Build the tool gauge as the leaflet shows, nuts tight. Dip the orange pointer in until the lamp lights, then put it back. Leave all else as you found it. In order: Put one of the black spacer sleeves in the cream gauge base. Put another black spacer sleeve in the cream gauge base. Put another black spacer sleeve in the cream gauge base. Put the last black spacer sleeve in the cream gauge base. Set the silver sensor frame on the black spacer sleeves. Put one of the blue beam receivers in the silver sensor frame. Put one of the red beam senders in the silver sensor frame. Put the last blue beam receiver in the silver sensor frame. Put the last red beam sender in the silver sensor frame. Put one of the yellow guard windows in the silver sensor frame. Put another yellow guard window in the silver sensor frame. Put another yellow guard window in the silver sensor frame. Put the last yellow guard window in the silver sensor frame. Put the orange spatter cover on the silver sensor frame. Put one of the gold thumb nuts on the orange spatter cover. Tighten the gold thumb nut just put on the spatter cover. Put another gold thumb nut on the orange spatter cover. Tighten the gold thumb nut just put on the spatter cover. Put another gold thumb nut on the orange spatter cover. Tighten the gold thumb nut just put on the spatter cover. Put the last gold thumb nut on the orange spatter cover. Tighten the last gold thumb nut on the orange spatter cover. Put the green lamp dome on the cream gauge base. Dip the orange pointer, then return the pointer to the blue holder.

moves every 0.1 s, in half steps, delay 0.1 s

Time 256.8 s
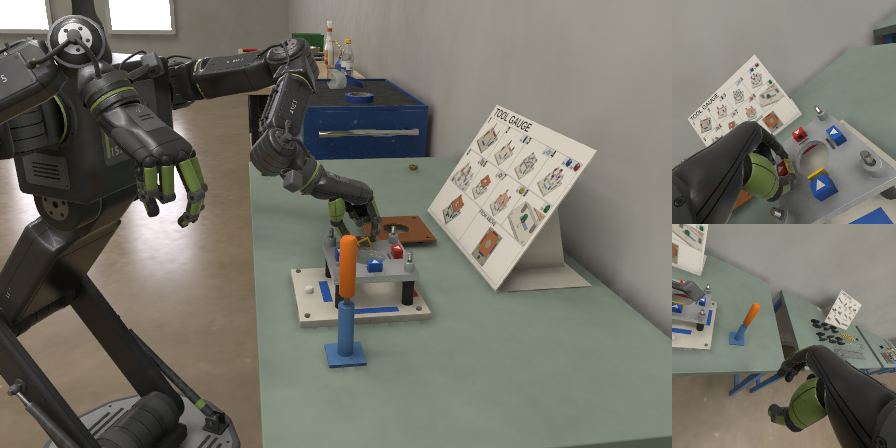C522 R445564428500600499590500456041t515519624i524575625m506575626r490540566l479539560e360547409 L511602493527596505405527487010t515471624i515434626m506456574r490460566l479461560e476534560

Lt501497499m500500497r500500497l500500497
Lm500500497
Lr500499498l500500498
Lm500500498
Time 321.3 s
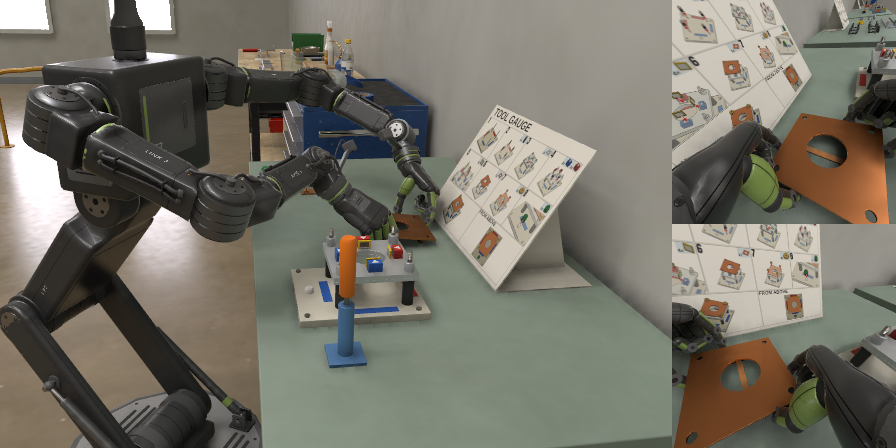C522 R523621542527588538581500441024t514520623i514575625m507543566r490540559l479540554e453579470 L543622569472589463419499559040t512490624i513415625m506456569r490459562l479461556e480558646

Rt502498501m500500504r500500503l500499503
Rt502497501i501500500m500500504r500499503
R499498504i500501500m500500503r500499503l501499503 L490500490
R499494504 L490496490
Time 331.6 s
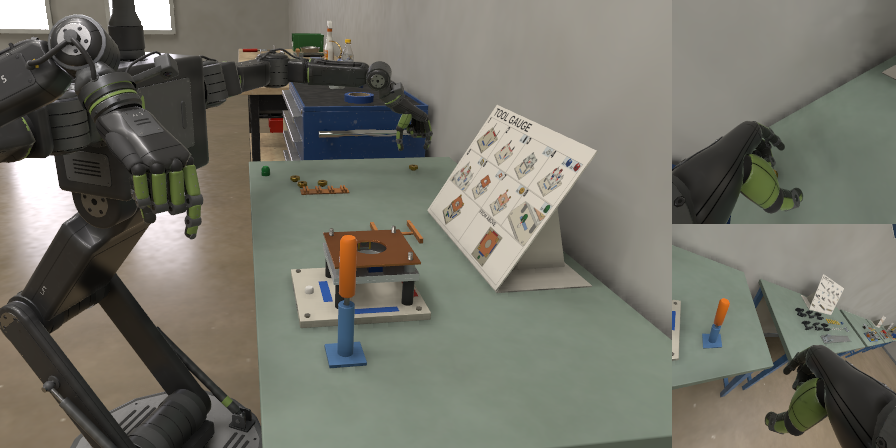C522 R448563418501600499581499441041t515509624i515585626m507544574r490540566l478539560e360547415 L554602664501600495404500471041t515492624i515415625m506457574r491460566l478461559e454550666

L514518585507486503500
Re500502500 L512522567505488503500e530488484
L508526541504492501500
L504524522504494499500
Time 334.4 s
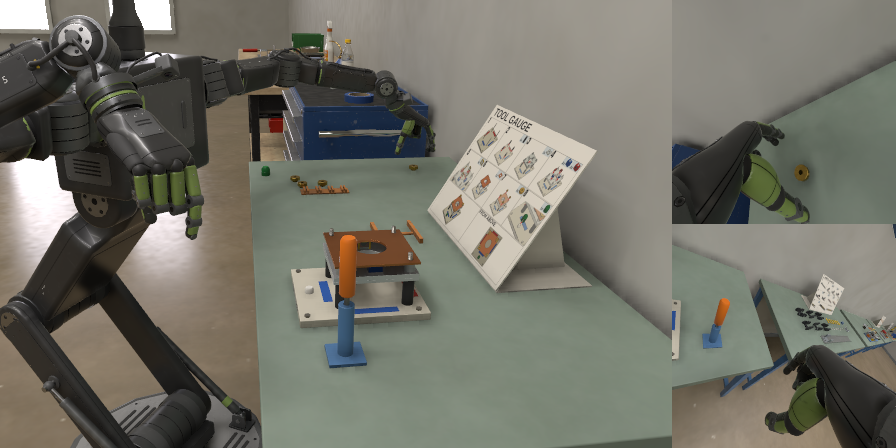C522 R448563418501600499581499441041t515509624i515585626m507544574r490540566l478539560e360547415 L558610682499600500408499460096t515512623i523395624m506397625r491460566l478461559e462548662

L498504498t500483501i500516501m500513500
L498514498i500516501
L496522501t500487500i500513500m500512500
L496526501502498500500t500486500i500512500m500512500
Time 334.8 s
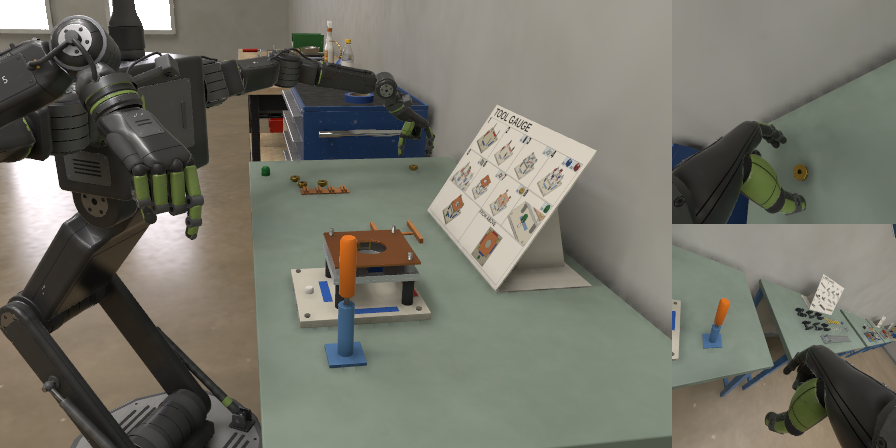C522 R448563418501600499581499441041t515509624i515585626m507544574r490540566l478539560e360547415 L558612682500600500408499461075t515498624i523408625m506406625r491460566l478461559e462549662

L498526498t500492500i500511500m500512500
L500526498t500493500i500505500m500506500
L500522500t500497500i500504500m500505500
L500518500t500498500i500501500m500501500
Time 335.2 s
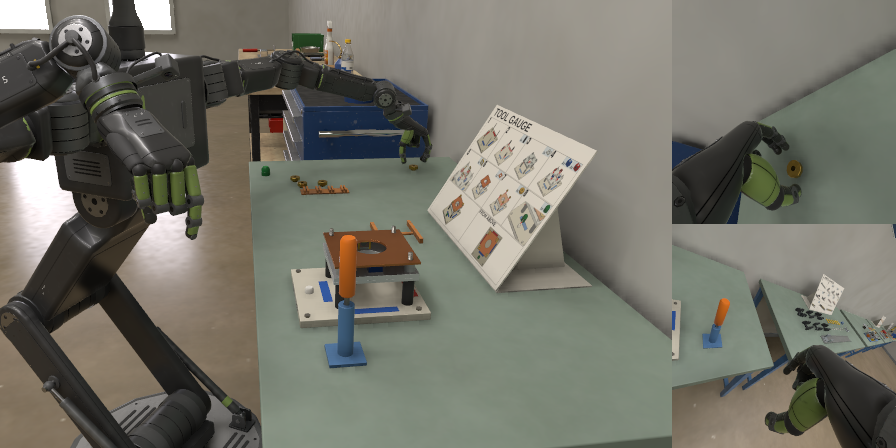C522 R448563418501600499581499441041t515509624i515585626m507544574r490540566l478539560e360547415 L558618682500600500408500460051t515486624i523421625m506419625r491460566l478461559e463549661

L498514498t500498500i500502500m500501500r499500498l501500499
L498508498t500499500m500501500r499500500l501500501
L498504500t500497500i500502500m500502500r500500499l500500499
Lt500499500i500501500m500501500r500500501l500500501
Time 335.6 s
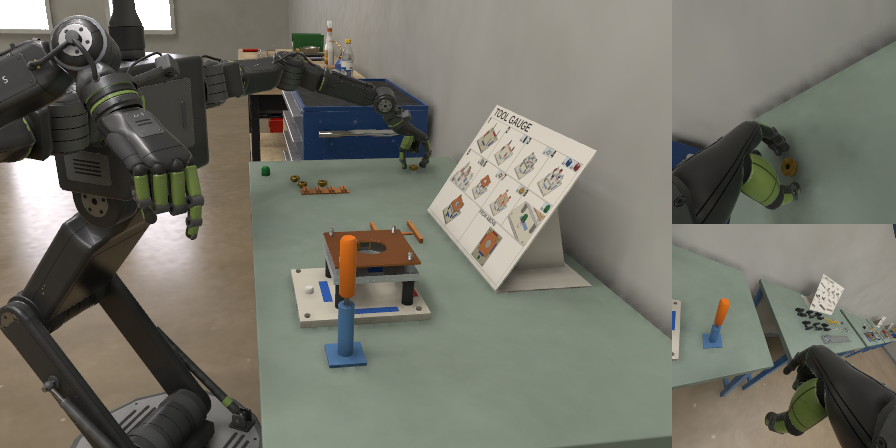C522 R448563418501600499581499441041t515509624i515585626m507544574r490540566l478539560e360547415 L558622682500600500408500460047t515484624i523422625m506421625r490460565l479461559e464550661

Lt500501500i501500500m500501500
Lt500501500
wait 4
Lt500495500i500505500m500505500
hold
Li500505500m500505500
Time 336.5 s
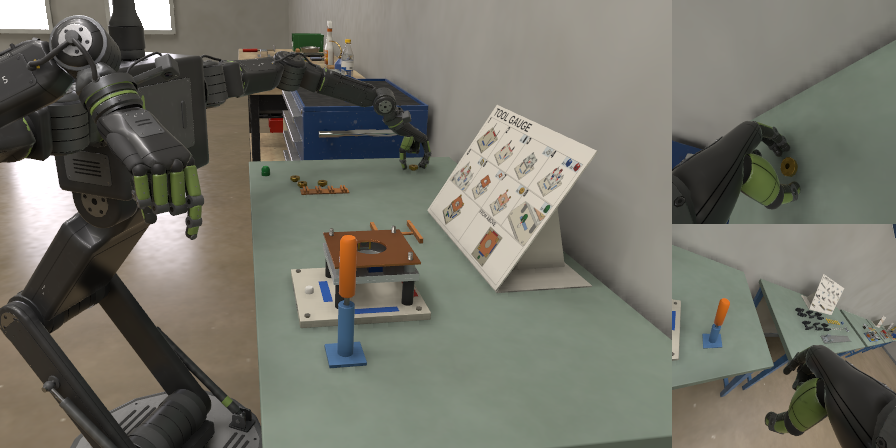C522 R448563418501600499581499441041t515509624i515585626m507544574r490540566l478539560e360547415 L558622683500600500408500460044t515483624i524424625m506423625r490460566l479461560e464550661

Lt500496500i500505500m500505500
Lt500496500i500505500m500505500
Li500505500m500505500
Lt500496500i500505500m500505500
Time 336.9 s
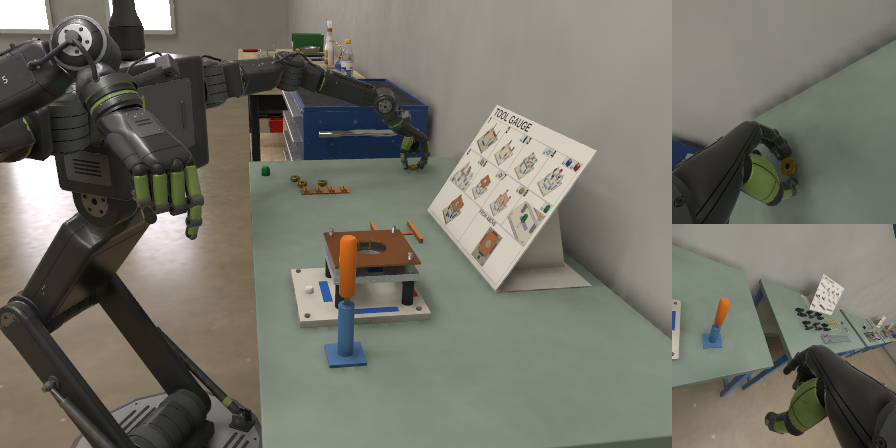C522 R448563418501600499581499441041t515509624i515585626m507544574r490540566l478539560e360547415 L558622683500600500408500460033t515478624i524430625m506429625r490460566l479461560e464550661

Lt500496500i500505500m500505500
Lt500496500i500505500m500505500
Lt500496500i499505500m500505500
Lt500499500i499501500m500501500
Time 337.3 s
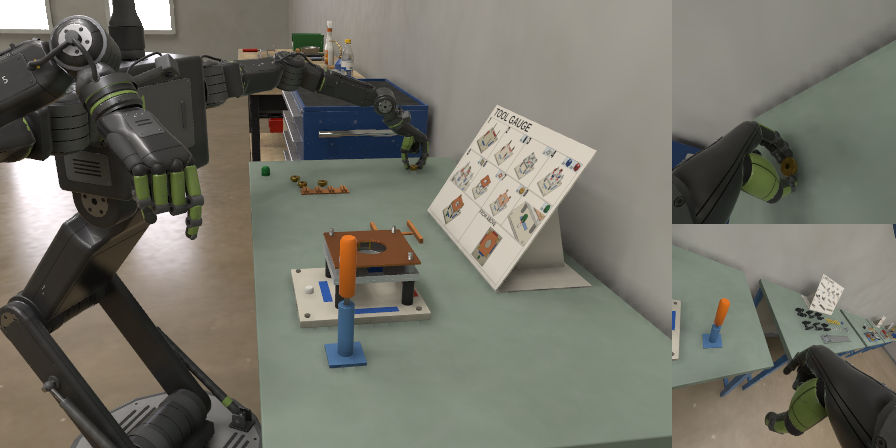C522 R448563418501600499581499441041t515509624i515585626m507544574r490540566l478539560e360547415 L558622683500600500408500460023t515474625i524436626m506436625r490460566l479461560e464550661

Lt500495499i499502499m500501499
Lt501490497i499504498m500503498r500500497l500500498
Lt501487497i499506498m500505498l501500497
Lr500500497
L499488494i499507498r500500497l501499497
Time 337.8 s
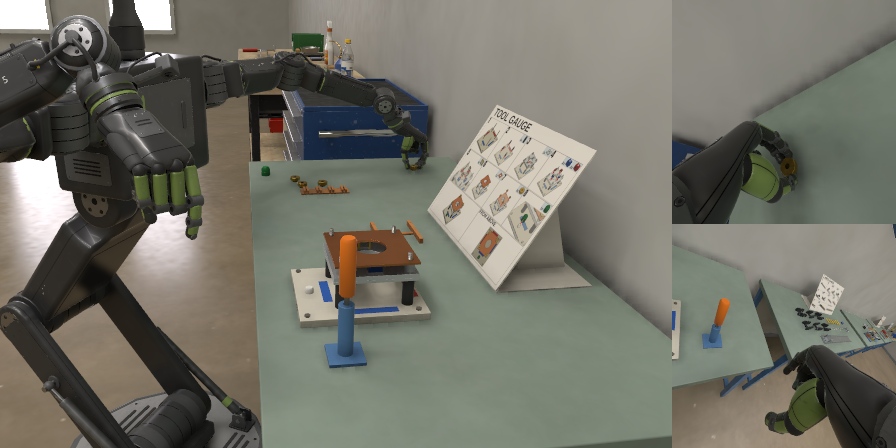C522 R448563418501600499581499441041t515509624i515585626m507544574r490540566l478539560e360547415 L558622683500600500408500460020t515472624i524436625m506437625r490460563l479461557e464550661

L497470482500502500500m500505498r500500497
L491460461500506500500l500500498
L485462432500508500500r500500497l500500498
L481466410500510500500
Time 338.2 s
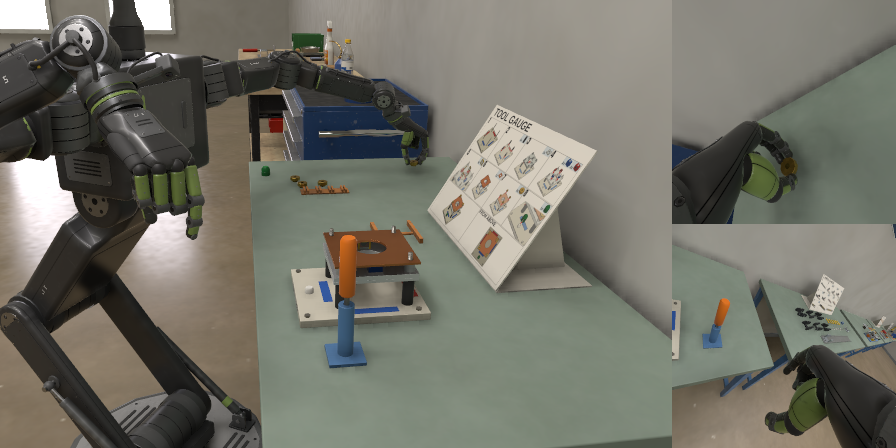C522 R448563418501600499581499441041t515509624i515585626m507544574r490540566l478539560e360547415 L557617679500600500408500462020t515472624i524436625m506437625r490460561l479460555e461550662

L480468400500512500500
L479472396500512500500r500499498l500499498
L480478392500512500500
L480482392498512502500
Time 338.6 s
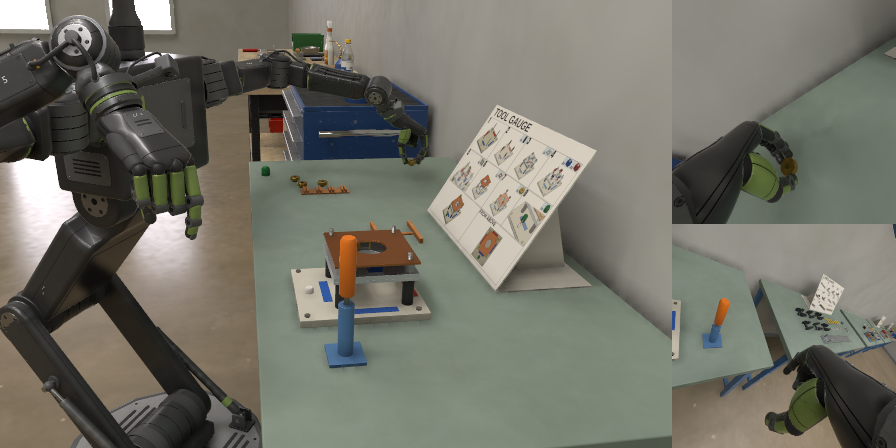C522 R448563418501600499581499441041t515509624i515585626m507544574r490540566l478539560e360547415 L552610655500600501405501470020t515472624i524436625m506437625r490460558l478459552e455550665

L482482391498510502500r500499499l500499499
L482480391500510500500
L479482396500512500500
L477482394498512502500r499499499
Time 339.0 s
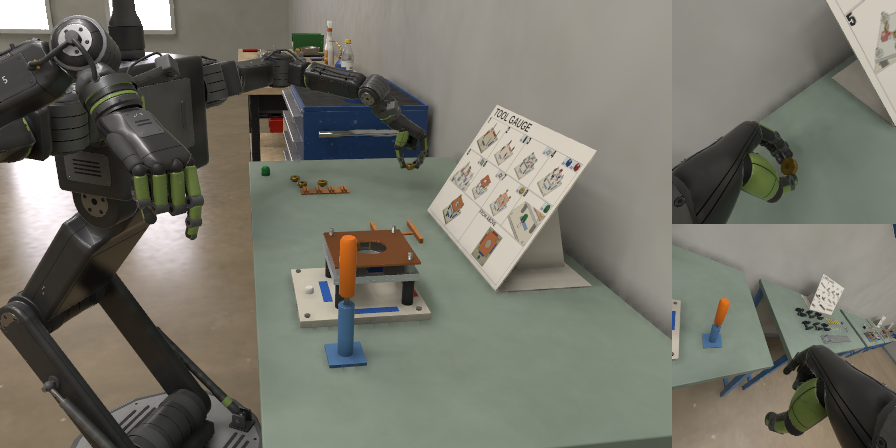C522 R448563418501600499581499441041t515509624i515585626m507544574r490540566l478539560e360547415 L549607634500600501403501477020t515472624i524436625m506437625r490459557l478458551e457550665

Re502500500 L479484394498512502500e533480482
L481486394500512500500
L481486394500512500500
L476488393500512502500
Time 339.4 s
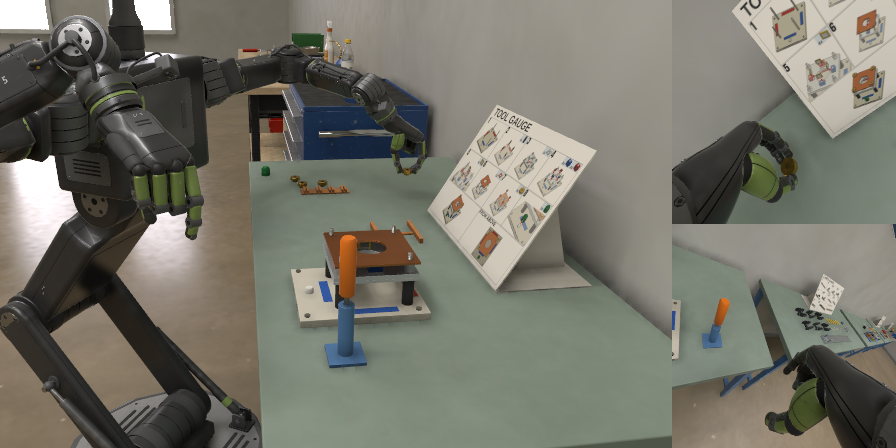C522 R448563418501600499581499441041t515509624i515585626m507544574r490540566l478539560e360548415 L543603608500600501401500487020t515472624i524436625m506437625r490458556l478458551e464546661

L479484394498510500500
L481484396498510500500e553474454
L483482393500512500500e555468445
L480482392500512500500e556470437
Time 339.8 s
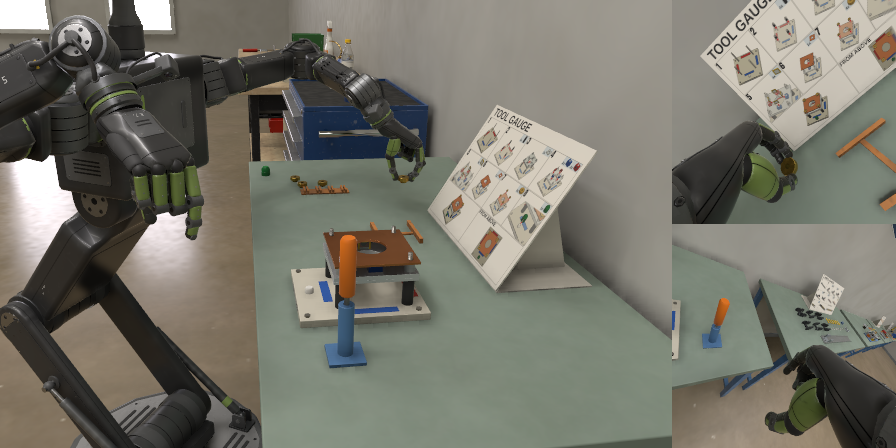C522 R448563418501600499581499441041t515509624i515585626m507544574r490540566l478539560e360547415 L539600584500600501400500495020t515472624i524436625m506437625r490458556l478458551e475542652

L479486394500512502500e553476433
L481482394498512500500e550476428
L483480393498512500500e547478422
L481480396500512500500e542478419
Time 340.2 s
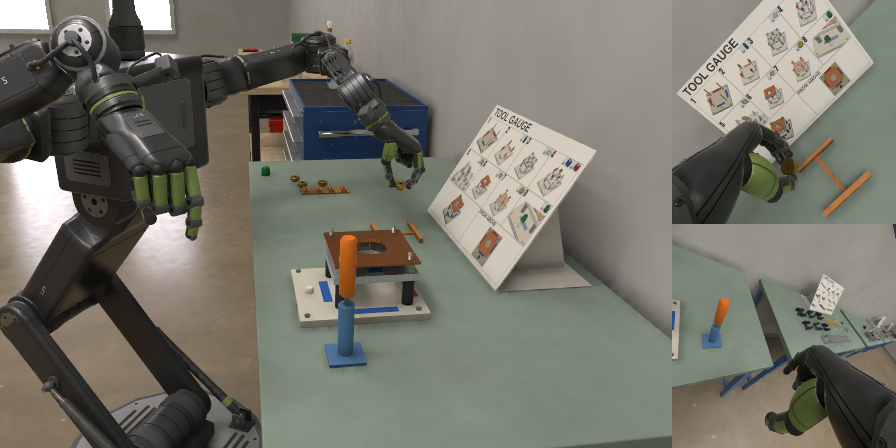C522 R448563417501600499581499441041t515509624i515585626m507544574r490540566l478539560e360548415 L535598563500600501400500503020t515472624i524436625m506437625r490458556l478458551e487535637

L477482398500510500500e536480418
L477482398498510500500e531482415
L477482398498512498500e525484416
L479482398500512498500e521486413
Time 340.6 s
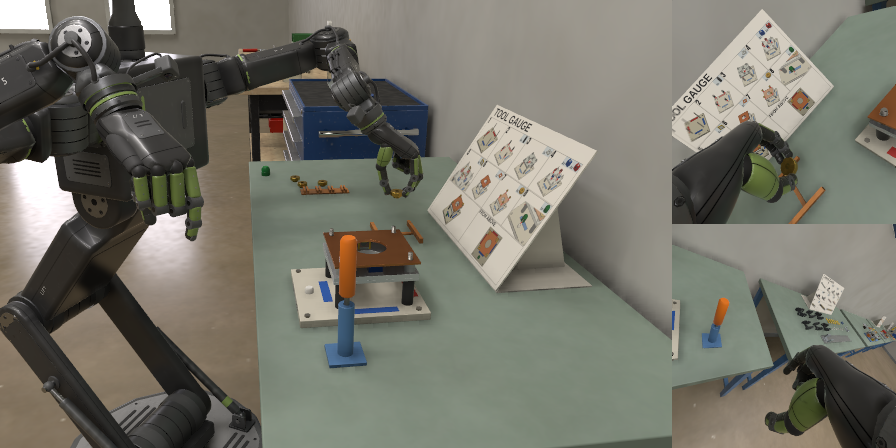C522 R448563417501600499581499441041t515509624i515585626m507544574r490540566l478539560e360548415 L531594540499600501401499511020t515472624i524436625m506437625r490458556l478458551e495531619

L482486400500512500500e516490410
L481484398498512500500
L477482398498512500500
L476482401500510500500
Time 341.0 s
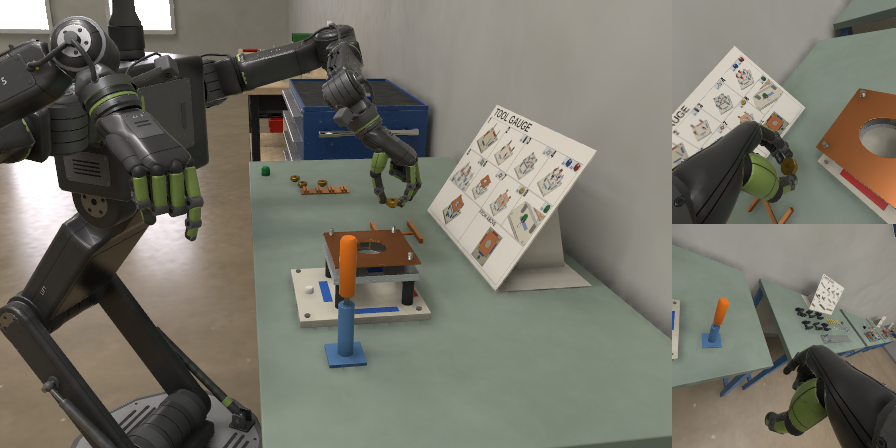C522 R448563417501600499581499441041t515509624i515585626m507544574r490540566l478539560e360548415 L526591514499600501402499522020t515472624i524436625m506437625r490458556l478458551e498528599

L478484400500510498500e493496406
L479486398498512498500e487496407
L482488402498512500500
L481490408498510500500
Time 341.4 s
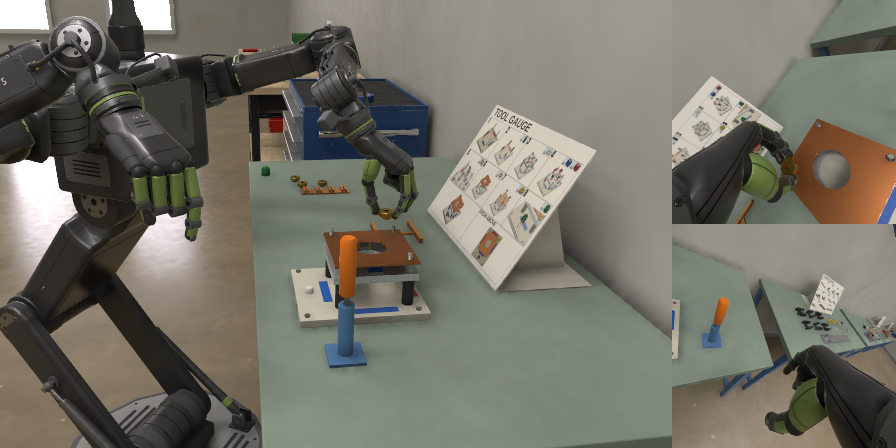C522 R448563417501600499581499441041t515509624i515585626m507544574r490540566l478539560e360548415 L521588494500600501404499528020t515472624i524436625m506437625r490458556l478458551e497528578

L484492422498508498500
L487494439500508498500
L490498455
L493502471498504498500
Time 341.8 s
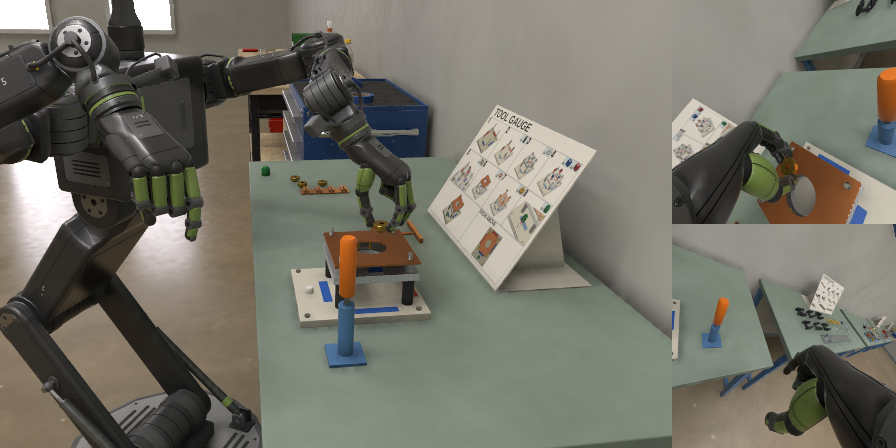C522 R448563417501600499581499441041t515509624i515585626m507544574r490540566l478539560e360548415 L518587476500600502406499535020t515472624i524436625m506437625r490458556l478458551e492530562

hold
hold
hold
hold
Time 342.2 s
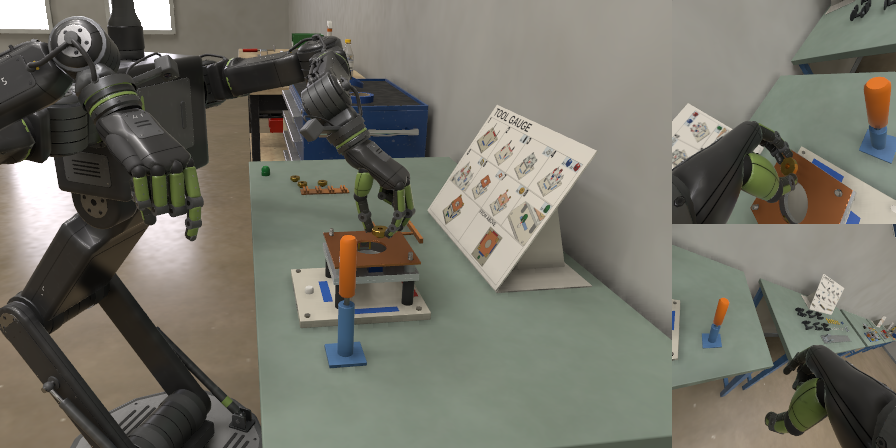C522 R448563417501600499581499441041t515509624i515585626m507544574r490540566l478539560e360548415 L517587472500600501407500537020t515472624i524436625m506437625r490458556l478458551e491532559

Lt500488497i500506499r500499500
L499498504
L499498506
hold
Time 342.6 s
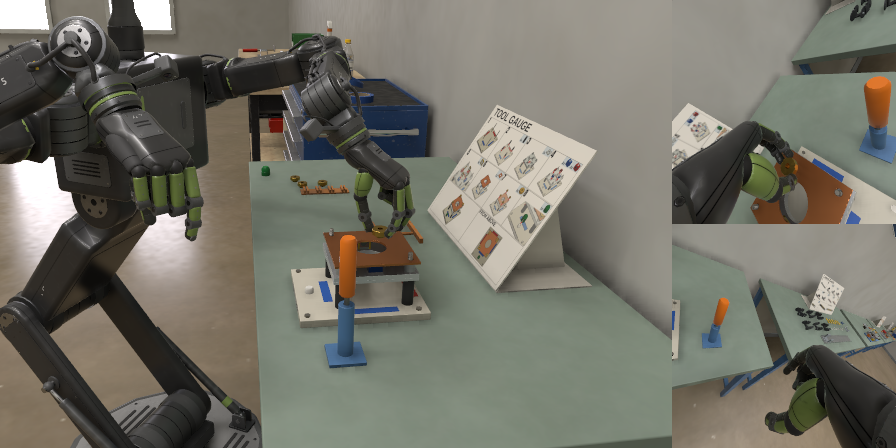C522 R448563417501600499581499441041t515509624i515585626m507544574r490540566l478539560e360548415 L517587472500600501407500537020t515472624i525437626m506437625r490457556l478458551e491532559

hold
hold
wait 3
B500498502
B500492508
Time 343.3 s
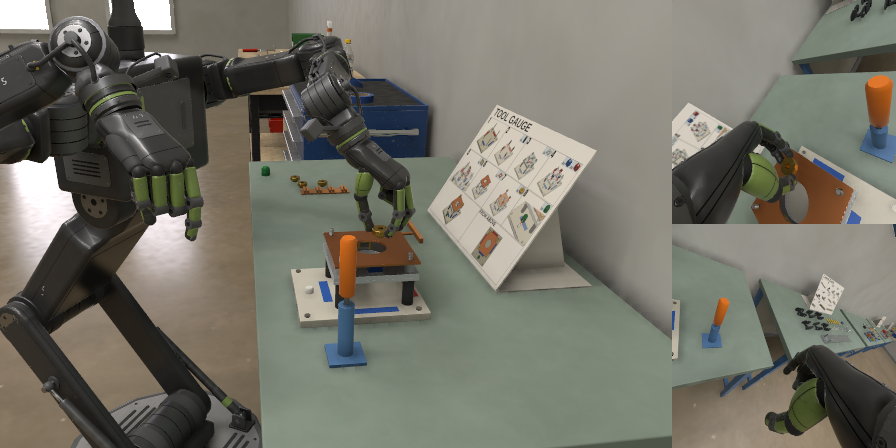C522 R448563417501600499581499441041t515509624i515585626m507544574r490540566l478539560e360548415 L517588472500600501407500537020t514472624i525437626m506437625r490457556l478458551e491532560

Lt502489497i498506498 B500483517
B501475526
B501467533
B501460540
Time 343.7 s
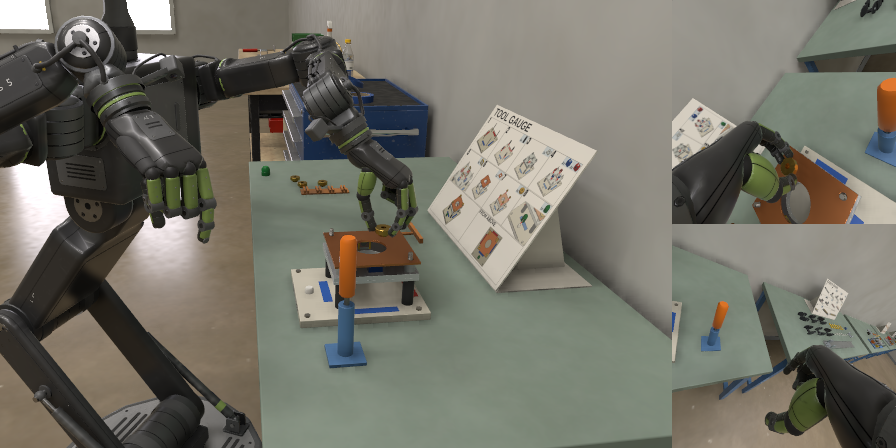C522 R453563413501600499584499446041t515509624i515585626m507544574r490540566l478539560e364548407 L519587473500600500405500531020t515472624i524437626m506437625r490457556l478458551e488532558

B502454545
B503450550
B503447553
L499498504 B503445556
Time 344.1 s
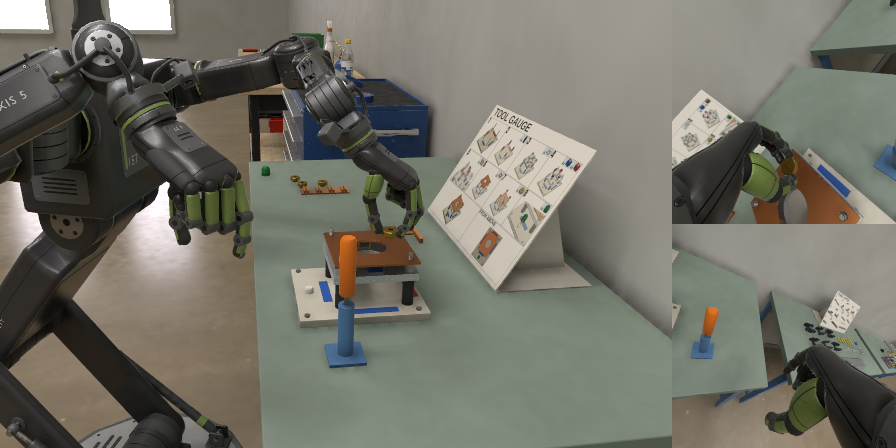C522 R465563403501600500591499459041t515509624i515585626m507544574r490540566l478539560e377548386 L522587471500600501401500517020t515472624i524437626m506437625r490457556l478458551e480532552

B503446555
B503447553
B503450551
B502454547
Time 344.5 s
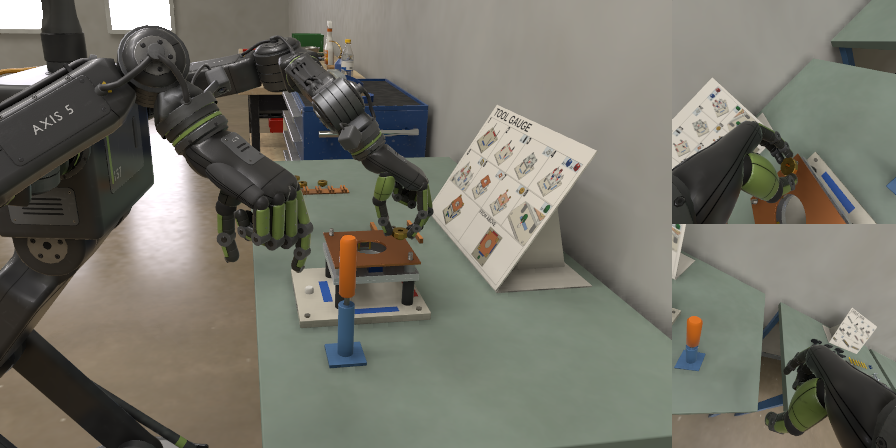C522 R482563394501600500597499475041t515509624i515585626m507544574r490540566l478539560e398548363 L526588471500600501400500501020t515472624i524437626m506437625r490457556l478458551e471532544

B502459541
B501466534
B501473527
B500481519
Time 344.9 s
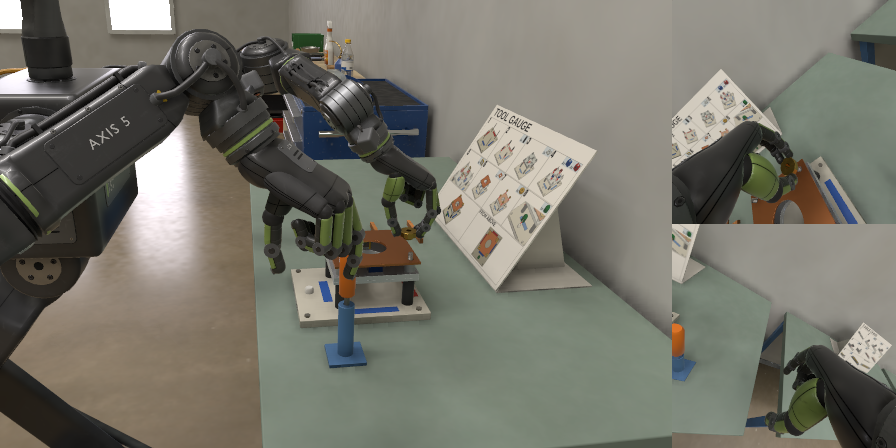C522 R494564389501600500599499486041t515509624i515585626m507544574r490540566l478539560e417548348 L529588471500600501401500489020t515472624i524437626m506437625r490457556l478458551e465532537

B500490510
hold
hold
hold
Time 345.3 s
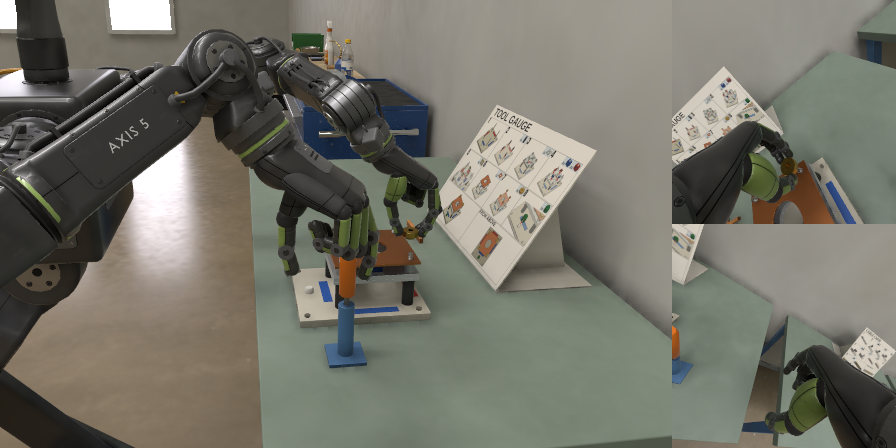C522 R497563389501600500599499489041t515509624i515585626m507544574r490540566l478539560e422548344 L529587471500600501401500486020t515472624i524437626m506437625r490457556l478458551e464531535

hold
hold
hold
hold
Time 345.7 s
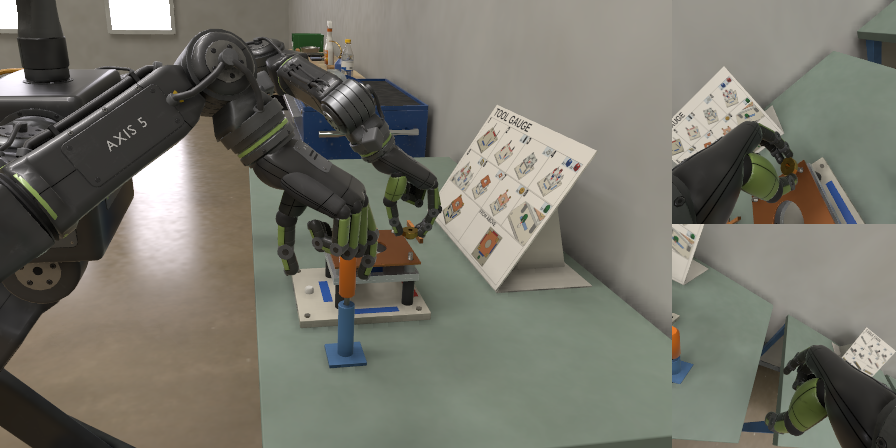C522 R497563389501600500599499489041t515509624i515585626m507544574r490540566l478539560e421548344 L529588471500600501401500486020t515472624i524437626m506437625r490457556l478458551e464532534

hold
R496496503
hold
hold
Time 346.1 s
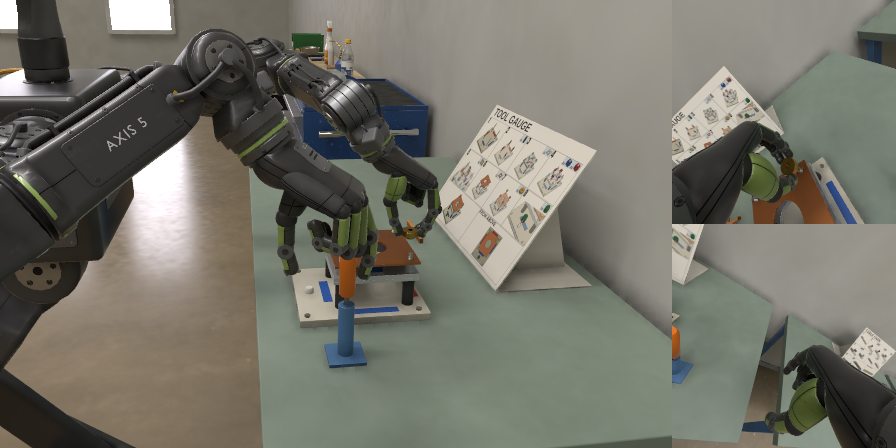C522 R497563389501600500599499489041t515509624i515585626m507544574r490540566l478539560e421548343 L529588471500600501401500486020t515472624i524437626m506437625r490457556l478458551e464532534

hold
R498498502
hold
R497496507
hold
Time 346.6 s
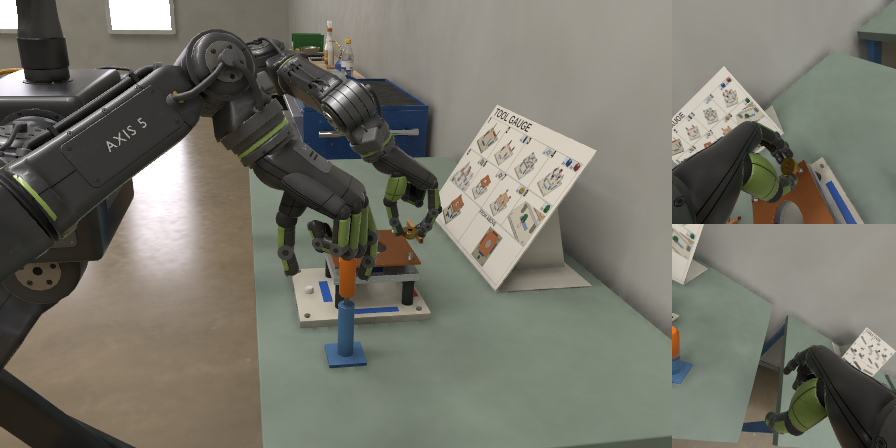C522 R497563389501600500599499489041t515509624i515585626m507544574r490540566l478539560e421548343 L529588471500600501401500486020t515472624i524437626m506437625r490457556l478458551e464532534

hold
hold
hold
L499498504496500499500
L501500508493500497500
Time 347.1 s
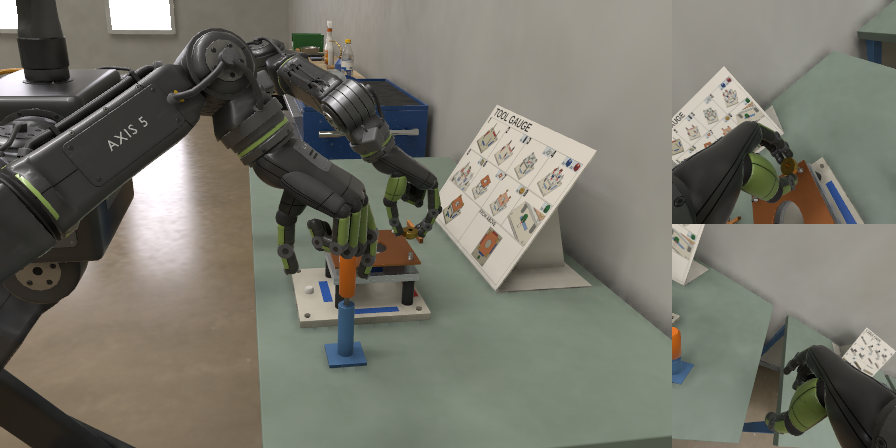C522 R497563389501600500599499489041t515509624i515585626m507544574r490540566l478539560e422548344 L529588471500600501401500486020t515472624i524437626m506437625r490457556l478458551e464532534

L502502510493500495500
L499502506
L499506504498500498500
L498508500
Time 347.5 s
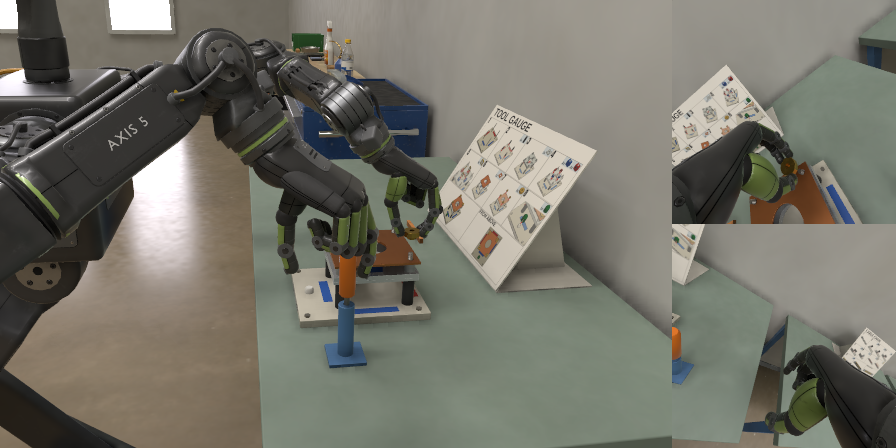C522 R497563390501600500599499489041t515509624i515585626m507544574r490540566l478539560e422548344 L530588472502600496401502486020t515472624i524437626m506437625r490457556l478458551e464532537

L498508500
L498508500
L498508500
L498506502
